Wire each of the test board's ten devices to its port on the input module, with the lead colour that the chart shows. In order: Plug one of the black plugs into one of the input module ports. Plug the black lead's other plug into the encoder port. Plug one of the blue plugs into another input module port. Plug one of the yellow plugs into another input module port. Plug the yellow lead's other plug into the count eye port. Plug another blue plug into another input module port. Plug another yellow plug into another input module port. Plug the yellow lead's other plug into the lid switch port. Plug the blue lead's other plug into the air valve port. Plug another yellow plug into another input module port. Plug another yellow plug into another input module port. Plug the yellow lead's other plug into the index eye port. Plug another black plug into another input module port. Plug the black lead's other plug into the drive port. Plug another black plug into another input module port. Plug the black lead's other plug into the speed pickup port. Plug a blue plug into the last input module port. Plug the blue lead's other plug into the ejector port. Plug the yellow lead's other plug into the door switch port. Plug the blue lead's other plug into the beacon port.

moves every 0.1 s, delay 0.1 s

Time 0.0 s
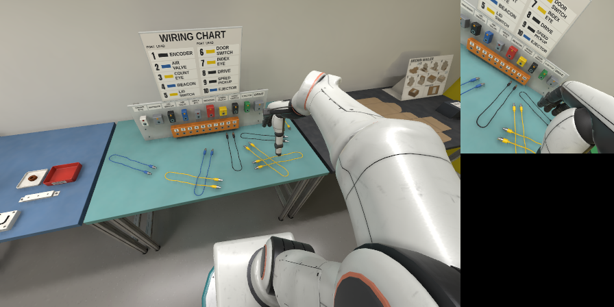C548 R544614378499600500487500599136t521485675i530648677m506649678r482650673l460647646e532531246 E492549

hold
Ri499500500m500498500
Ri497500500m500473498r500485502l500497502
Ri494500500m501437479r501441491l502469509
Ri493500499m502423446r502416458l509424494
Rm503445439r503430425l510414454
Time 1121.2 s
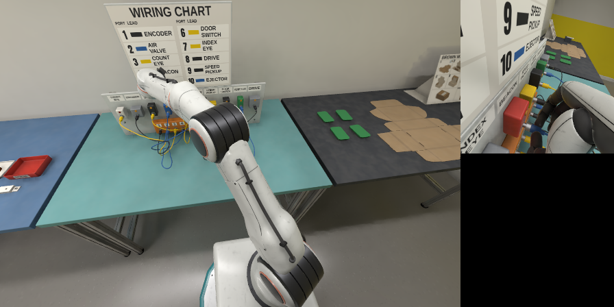C549 R459627427496592538600500510000t524550654i526580656m509562597r486557587l470557578e492555314 E492549

Rm500500496r500501496l500501497
hold
Rm500500496r499501496l500501497
hold
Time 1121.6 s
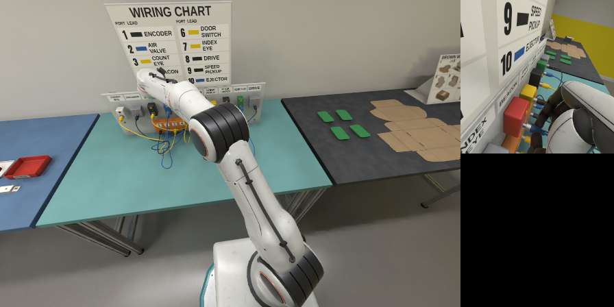C549 R459627427496592538600500510000t524550654i526579656m509562593r486558583l470558575e492555314 E492549

Rm500501497r499501497l500501498
Rm500502498r500502498
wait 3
R501499501
R501498502
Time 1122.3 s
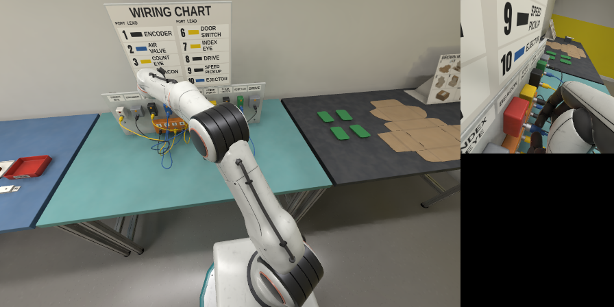C549 R459627427496592538600500510000t524550654i526579656m509564589r486560580l469559573e492555314 E492549

R502498502
R501498503
R500499504
R500499504
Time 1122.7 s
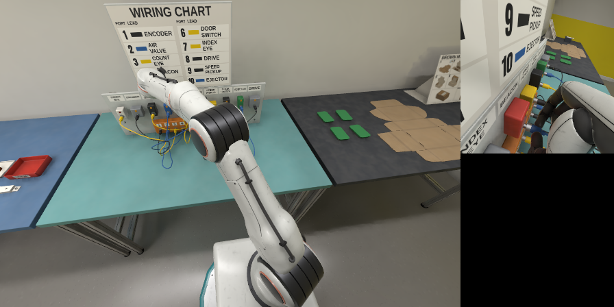C549 R459627428496592538600500510000t523550654i526580656m509564589r486560580l469559573e492556315 E492549

R500499505
R500499505
R500499506
R500499506
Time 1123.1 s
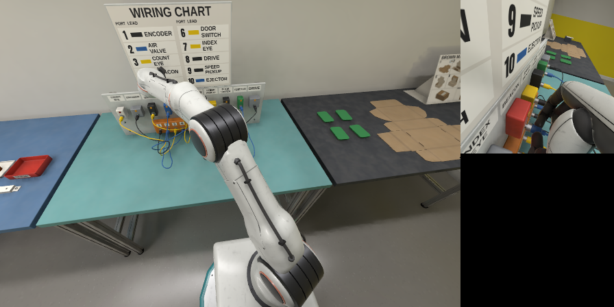C549 R458627429496592538600500509000t523551654i526580656m509564589r486560580l469559573e492557316 E492549

R500499505
R501499505
R501499506
R500499506
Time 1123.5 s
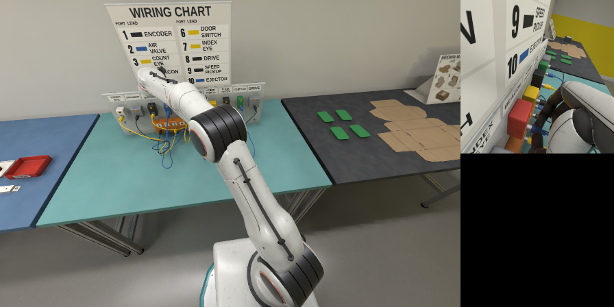C548 R462629430496592538600500509000t522551653i526580656m509564589r486560580l469559573e495559317 E492549

R500499506
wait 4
R501500502
R501500500
R501500499
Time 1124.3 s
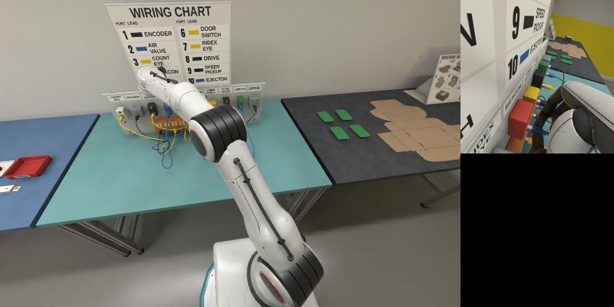C548 R462629430496592539600500509000t522551653i526580656m509564589r486560580l469559573e495559317 E492549

R501499497499500500500
R501499497
R501499497
hold
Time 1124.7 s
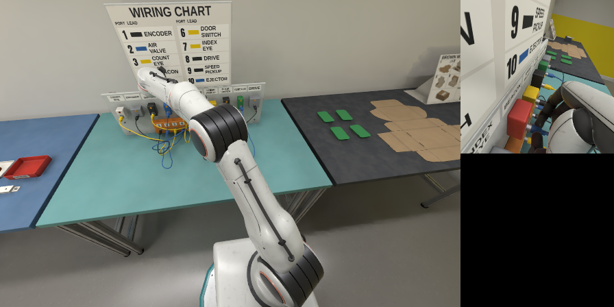C549 R459627429496592538600500510000t523550654i526580656m509564589r486560580l469559573e492557316 E492549

hold
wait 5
R501499499
hold
hold
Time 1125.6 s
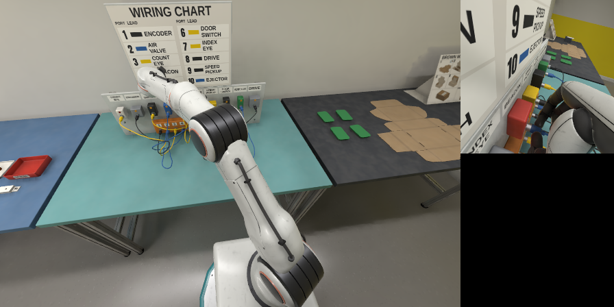C549 R459627429496593537600500510000t523550654i526580656m509564589r486560580l469559573e492557316 E492549

hold
R501499499
Rt502516492i503484491r499501499
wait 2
Rt502512495i503489494
Rt501503499i501496499
Rt500499500i499500500
Rt500498500i499501500
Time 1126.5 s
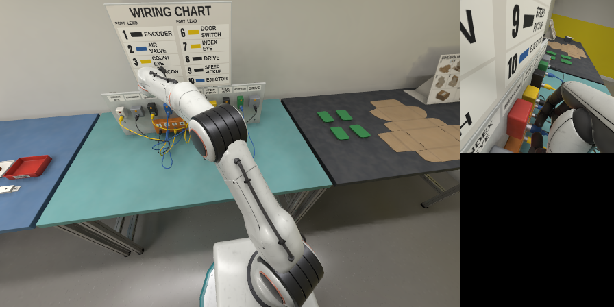C549 R459627429496593538600500509001t523550654i527580657m509564589r485560579l469559573e492557316 E492549

Ri499502499
Rt500498499i500502499
Rt500494500i499508499m500499503r500499502l500499502
Rt501492501i499510500m500499508r500498506l501497504
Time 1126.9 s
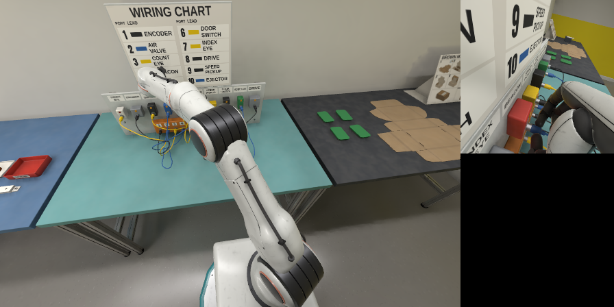C549 R459627429496593538600500510007t523546654i525584656m509564590r485560580l469559573e492557316 E492549

Rt501496501i499506500m500499508r500498505l501496506
Rt501500500m500500509r500498509l501498507
Rm500500508
Rt501501500m499499507r500500506l501500505
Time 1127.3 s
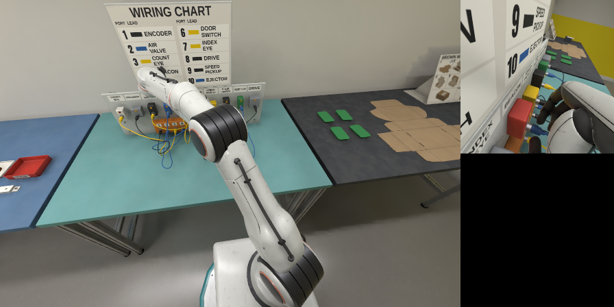C549 R459627429496593538600500510013t524542654i525591656m509562601r486557590l469556581e492557316 E492549

Rm499500503r500500503
Rm500500502r500500503l500500502
Rm500500501l500500501
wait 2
R501498499
R502496497
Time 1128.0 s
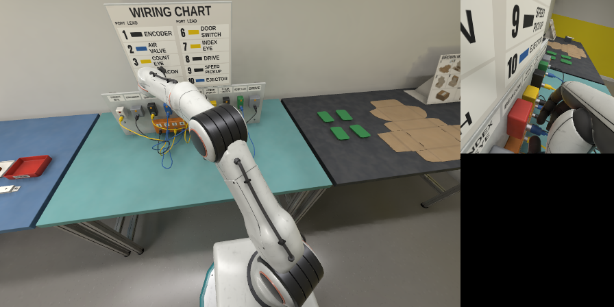C549 R459627429496593538600500510012t524543654i525591656m509562605r486557594l470555584e492557316 E492549

R502494495
R501494495
R501495496
R502494497
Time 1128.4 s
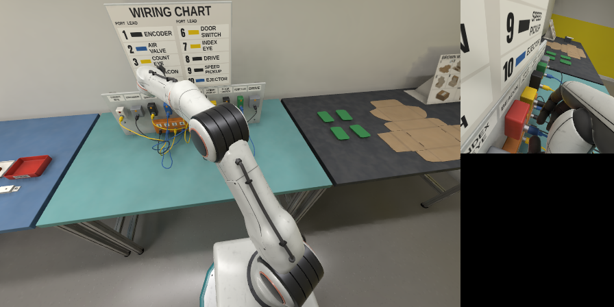C549 R459625427496593538600500510012t524543654i525591656m509562605r486557594l470555584e492555315 E492549

R502494496
R502494496
R502494496
R502495496
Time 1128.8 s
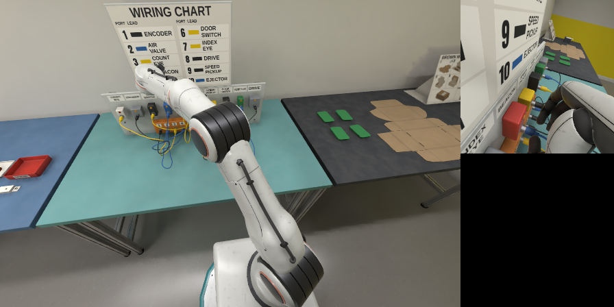C549 R459623426496593538600500510012t524543654i525591656m509562605r486557594l470555584e493554314 E492549

R501496495
R501496494
R502496494
R502496494
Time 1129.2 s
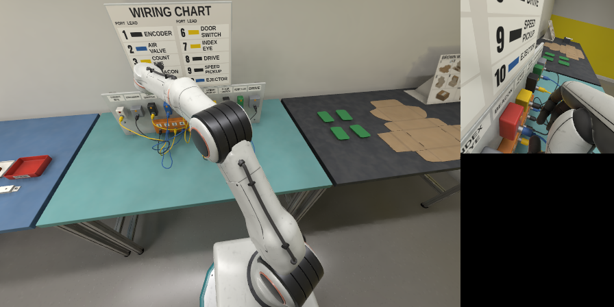C549 R459622424496593538600500510012t524543654i525591656m509562605r486557594l470555584e494552312 E492549

R502496494
R502496494
R502497494
R502496494
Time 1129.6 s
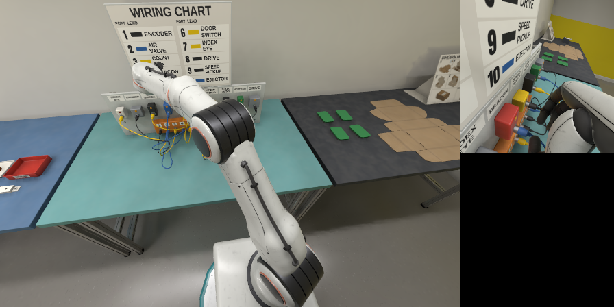C549 R460620422496592538600500510012t524543654i525591656m509562605r486557594l470555584e495551310 E492549

R502496494
R502497494
R502497494
R502496494
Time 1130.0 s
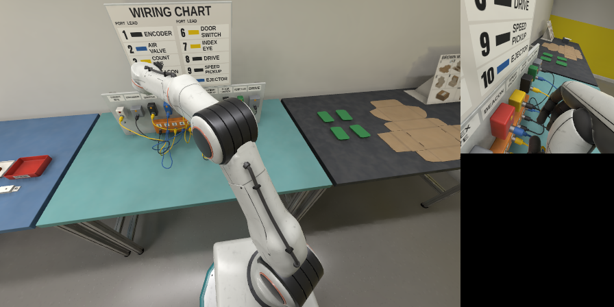C549 R460620420496593538600500510012t524543654i525591656m509562605r486557594l470555584e495549309 E492549

R502496494
R502497494
R502497494
R502497494
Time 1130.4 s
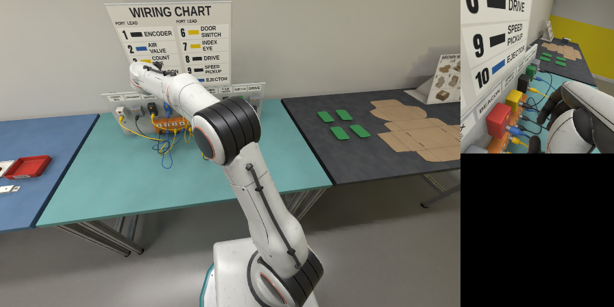C549 R460618417496593538600500510012t524543654i525591656m509562605r486557594l470555584e496547307 E492549

R502496494
R502497494
R502497494
R502497494
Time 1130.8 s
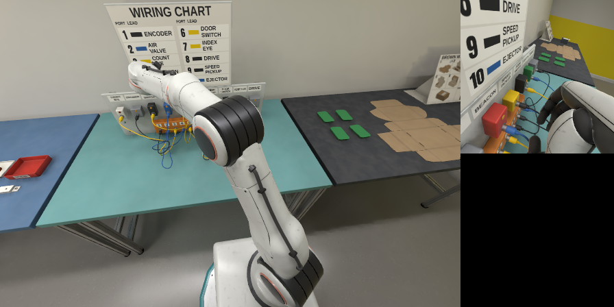C549 R461617415496593538600500510012t524543654i525591656m509562605r486557594l470555584e497546305 E492549

R503497494
R502498495
hold
R501499499
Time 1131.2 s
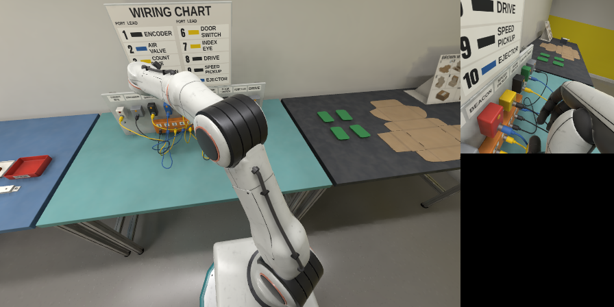C549 R461617413496592538600500510012t524543654i525591656m509562605r486557594l470555584e498545304 E492549

hold
hold
Rt500497505i499504506m500500505r500500501
Rt500483516i497521518m499504526r500497514l501498505
Rt500462522i499541521m497533558r498511550l501499533
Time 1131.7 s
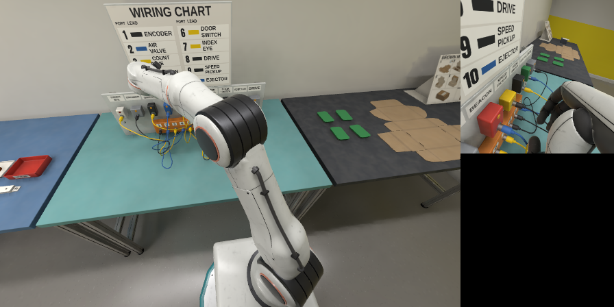C549 R461617413496593538600500510021t524537661i523599665m509561614r486556598l470555586e498545304 E492549

Rt500455516i502545513m496568564r494559575l496529564
Rt498463505i503531502m496579542r496582561l489579558
Rt497480498i507510499m500555512r499570525l489585527
Rt497490498i505505499m501525500r502533501l495552499
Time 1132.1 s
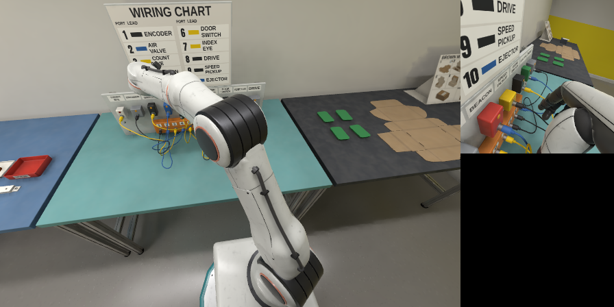C549 R461617413496593538600500510127t523491677i525644678m504635679r481622675l463608656e498545304 E492549

Rr501518497l501518493
Rr500512499l500510495
R502498498i501504499l499509496
R505495491r500502500l498508496
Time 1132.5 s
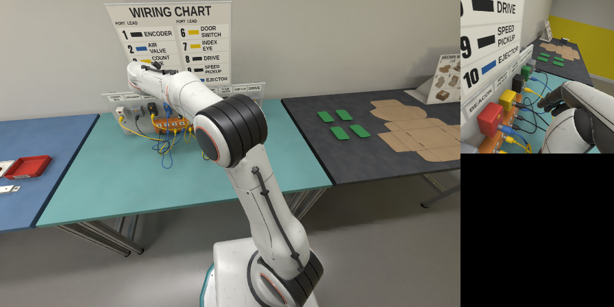C549 R461617413496593538600500510136t521485675i529647677m505649678r482650673l461644648e498545304 E492549

R509490482
R514483472l500502499
R517478465
R523479464
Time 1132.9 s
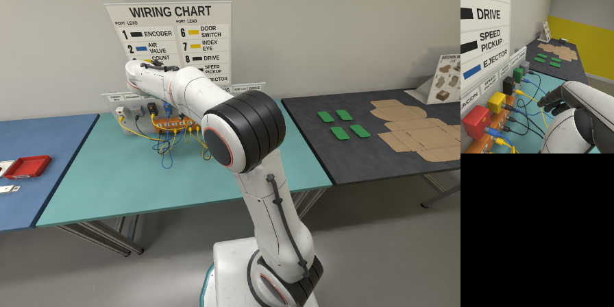C549 R466610402495592538599501510136t521485675i530649677m505649678r482650673l460647646e505538294 E492549

R530482468
R537486474499501500500
R542489478
R546494481
